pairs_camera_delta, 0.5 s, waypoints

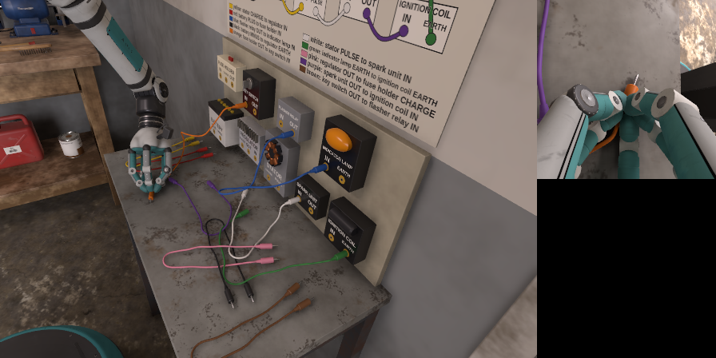R -295 20 850, 5 99 -13, -97 8 21, 7, tips 0 -12 146, 8 -3 144, 8 9 146, -4 10 145, -10 -5 145. Base. Camera 553, 5 -80 -59

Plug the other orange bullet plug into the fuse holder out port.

position x=+0 y=-6 z=-4 grip=-7 thumb thumb_x=+0 thumb_y=+8 thumb_z=-5 index index_x=-8 index_y=+3 index_z=-5 middle middle_x=-8 middle_y=-9 middle_z=-7 ring ring_x=+4 ring_y=-10 ring_z=-7 little little_x=+10 little_y=+6 little_z=-6
